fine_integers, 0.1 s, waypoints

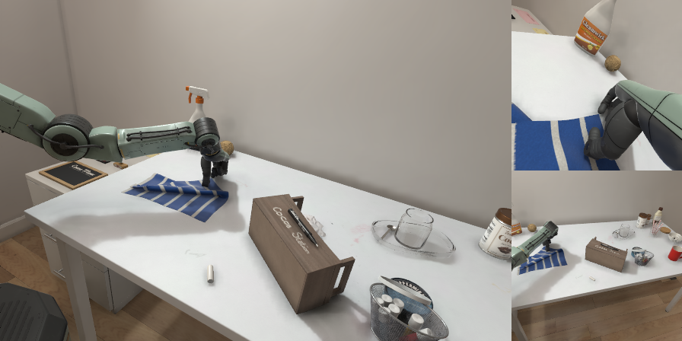R 811 110 -3, 0 0 -100, 52 85 0, 20, tips 22 29 128, 23 84 129, 8 52 87, -13 49 77. Camera 619 -789 510, 33 83 -44, 94 -31 12
81100,10956,-296,-8508,-30228,-49,1980,2211,2911,12788,2268,8389,12921,808,5214,8664,-1344,4868,7675

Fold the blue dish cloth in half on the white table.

80956,10702,-309,-8615,-30262,-145,1431,2309,3297,12703,2316,8009,12872,808,5219,8276,-1344,4867,7341
